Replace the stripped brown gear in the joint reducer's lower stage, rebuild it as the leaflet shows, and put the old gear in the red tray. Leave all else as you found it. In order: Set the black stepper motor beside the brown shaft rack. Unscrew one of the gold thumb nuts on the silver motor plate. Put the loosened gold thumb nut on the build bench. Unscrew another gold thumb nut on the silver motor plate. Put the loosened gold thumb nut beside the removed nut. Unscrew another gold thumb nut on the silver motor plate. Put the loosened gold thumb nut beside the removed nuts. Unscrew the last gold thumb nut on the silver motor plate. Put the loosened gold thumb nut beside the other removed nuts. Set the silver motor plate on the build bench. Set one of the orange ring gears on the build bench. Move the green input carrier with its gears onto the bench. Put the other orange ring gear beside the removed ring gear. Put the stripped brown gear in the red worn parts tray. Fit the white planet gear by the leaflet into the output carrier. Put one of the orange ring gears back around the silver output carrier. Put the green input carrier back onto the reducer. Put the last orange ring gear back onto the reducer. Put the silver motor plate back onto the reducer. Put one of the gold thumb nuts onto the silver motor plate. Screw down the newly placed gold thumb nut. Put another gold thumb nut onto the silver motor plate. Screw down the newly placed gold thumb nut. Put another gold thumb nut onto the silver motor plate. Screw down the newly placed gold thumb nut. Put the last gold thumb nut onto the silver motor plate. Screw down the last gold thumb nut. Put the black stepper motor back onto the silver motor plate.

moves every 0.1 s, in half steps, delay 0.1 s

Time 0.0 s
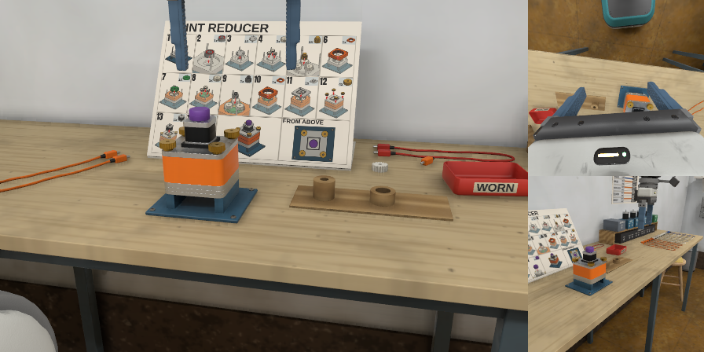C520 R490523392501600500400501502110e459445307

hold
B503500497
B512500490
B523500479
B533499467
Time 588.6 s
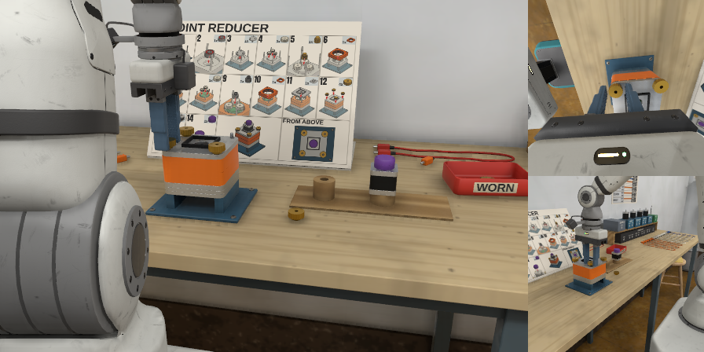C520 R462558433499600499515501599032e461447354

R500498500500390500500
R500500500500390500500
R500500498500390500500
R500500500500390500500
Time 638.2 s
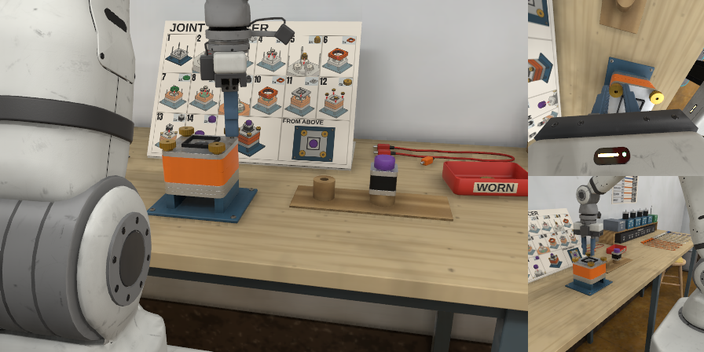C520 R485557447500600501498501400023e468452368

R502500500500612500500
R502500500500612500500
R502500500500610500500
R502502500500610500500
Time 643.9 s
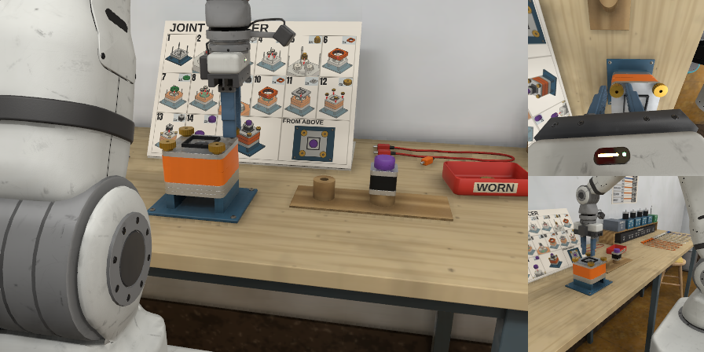C520 R485557447500600500496500400032e468452368

R500498500500390500500
R500498500500396500500
R500500500500406500500
R500500500500432500500
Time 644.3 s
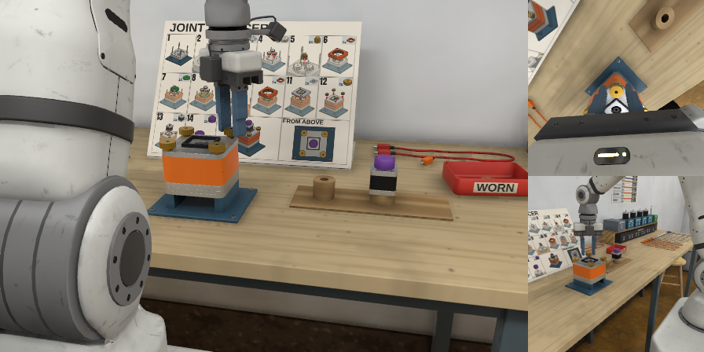C520 R485557447500600500566500425032e468452368

R500500500500466500500
hold
hold
R500500500500500500495
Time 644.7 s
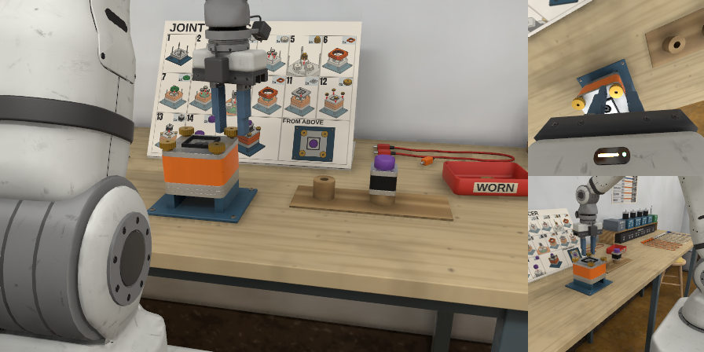C520 R485557447500600500586500449032e468452368

hold
hold
R500498500500500500495
hold
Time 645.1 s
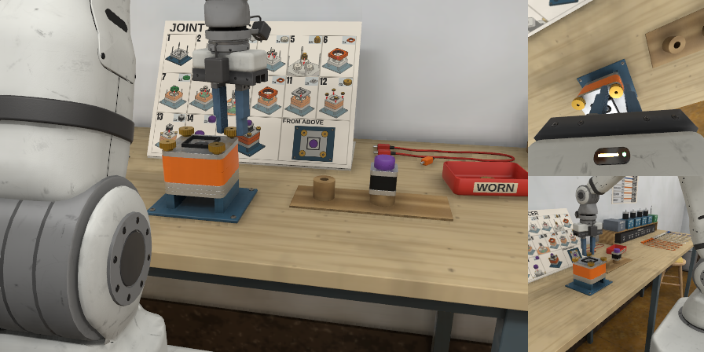C520 R485557447500600500586500449027e468452368

R500498500500500500495
hold
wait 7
R500498498502534500500
R500498498502568500500
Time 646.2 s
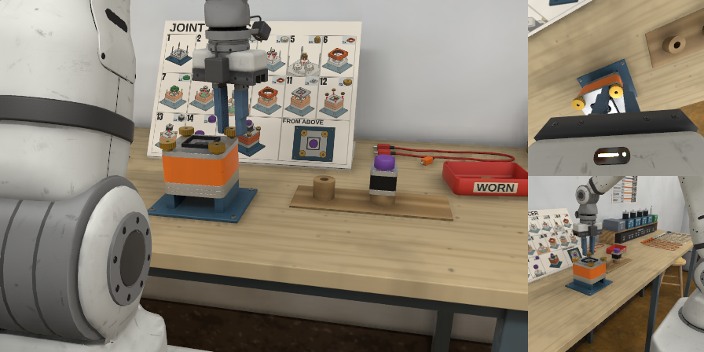C520 R485557447500600500585500448024e468452368

R500498498500592500500
R500498500500602500500
R498498500500608500500
R498498500500610500500
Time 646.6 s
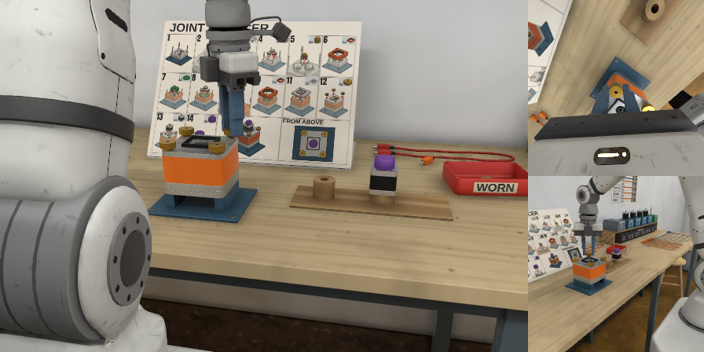C520 R485557447500600501535501406024e468452368

R498498502500610500500
R498498502500610500500
R498498502500610500500
R498498504502610500500
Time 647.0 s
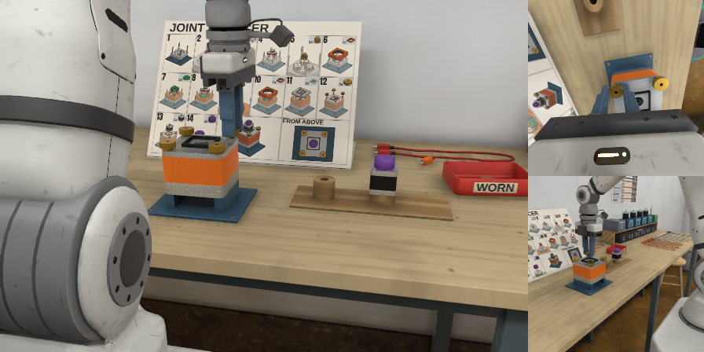C520 R485557447501600500460500408024e468452368

R500498504502610500500
R500498504502610500500
R500498504502610500500
R499498506502610500500
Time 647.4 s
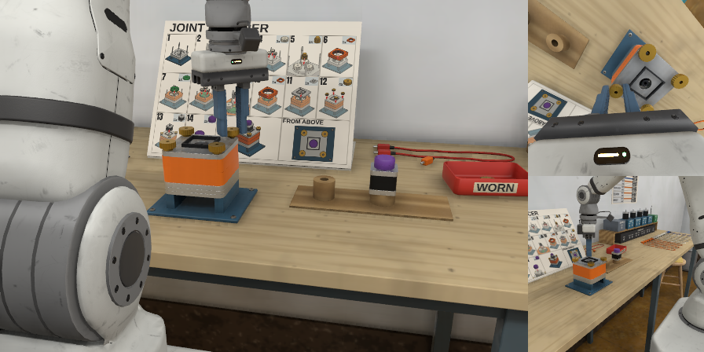C520 R485557447501600499407501463024e468452368

R501498506502612500500
R501500506502612500500
R503498506502610500500
R503498506502610500500
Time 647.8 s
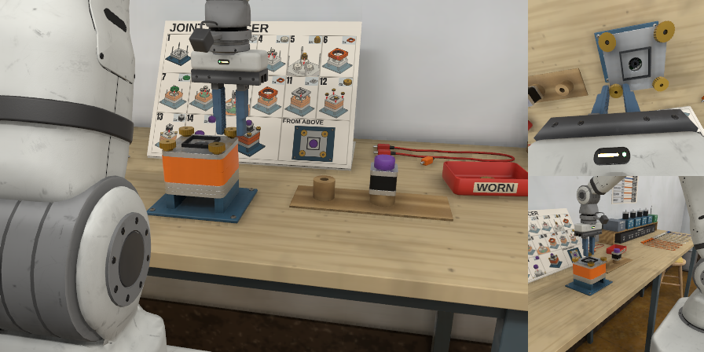C520 R485557447500600499408501539024e468452368

R504498504502610498500
R505498505502610498500
R505498505502610498500
R505498505502610498500
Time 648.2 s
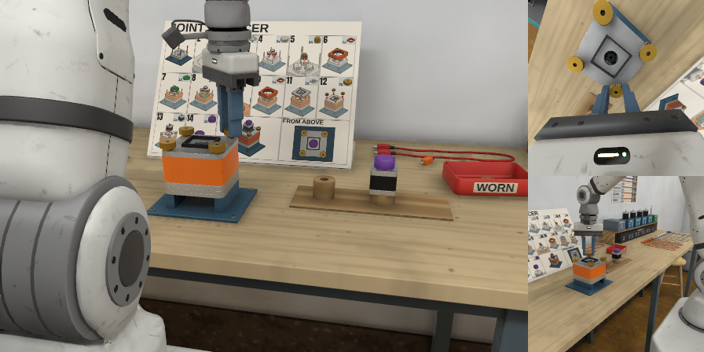C520 R485558447500600499462501592024e468452368

R506498503500610498500
R506498503500610498500
R506498503500610498500
R506498501500610498500
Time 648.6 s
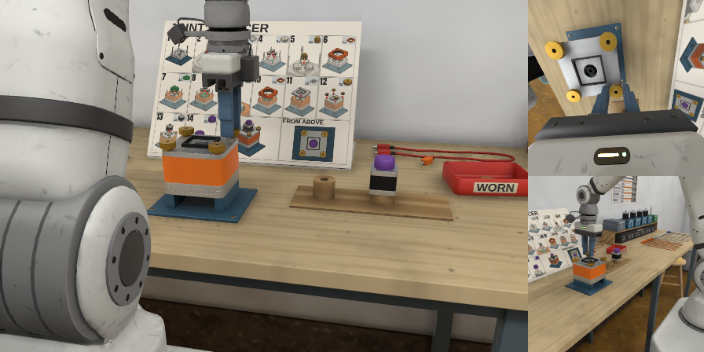C520 R485558448499600499538501593024e468452368

R506498501500610498500
R504498500500608498500
R504498498500600498500
R504498498500584498500
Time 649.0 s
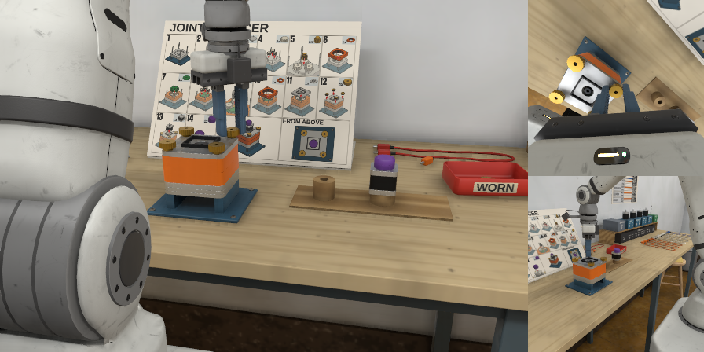C520 R485558448499600500591501541024e468452368

R504498498500552498500
hold
hold
hold
